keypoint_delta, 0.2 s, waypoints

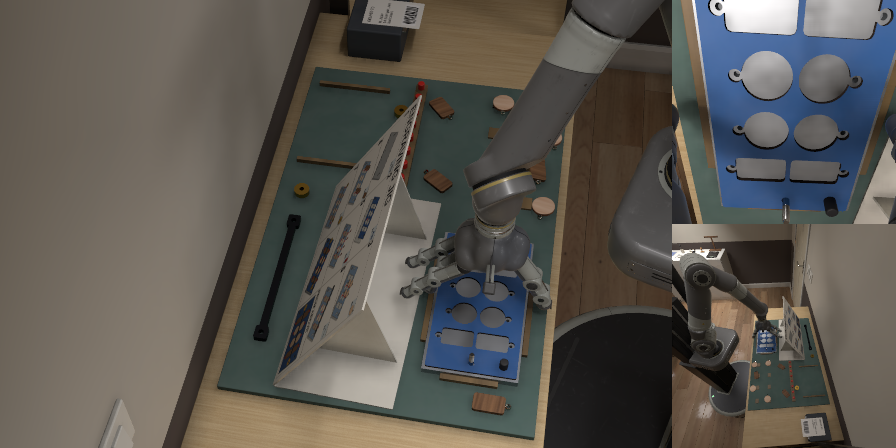R 184 1427 984, 0 100 0, -98 0 20, 152, tips 0 -93 176, 30 124 157, 0 91 178, -30 125 157. Base. Camera 1487, -3 78 62, 100 4 0

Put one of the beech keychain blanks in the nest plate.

R503499498499500501499499501t500500500i500500500m500500500r500499501 B463500500
